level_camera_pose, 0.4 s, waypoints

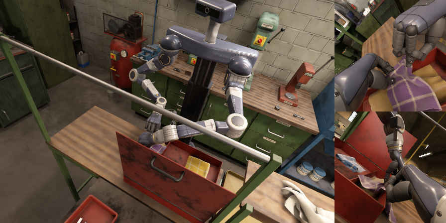R 36 797 665, -14 71 -69, -14 -71 -69, 0, tips 31 58 83, 17 49 125, 6 44 75, -10 41 66, -22 39 60. L 5 812 605, -3 100 2, 89 4 -45, 4, tips 14 -38 125, 26 -57 127, 6 -57 127, -10 -43 56, -22 -42 51. Base. Camera 873, 10 66 74, 99 -15 0
R509699416486571431486429431000t500500500i500500500m500500500r500500500l500500500 L501703401497600502589504455004t500500500i500500500m500500500r500500500l500500500 B500500500

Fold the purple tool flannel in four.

R509698416t493488499i498518503 L502704401497600502589503455000t503484495i496512496m499509496
